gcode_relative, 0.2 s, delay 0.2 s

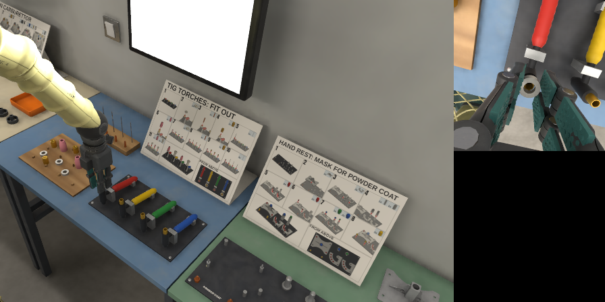R 564 -249 109, 0 0 -100, 0 -100 0, 22. Base. Camera 21 -1010 1026, 66 39 -64, 57 -81 10

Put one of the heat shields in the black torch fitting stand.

G91 G1 X0.3 Y-0.7 Z-1.5 A0.0 B0.0 C0.0 S19.1
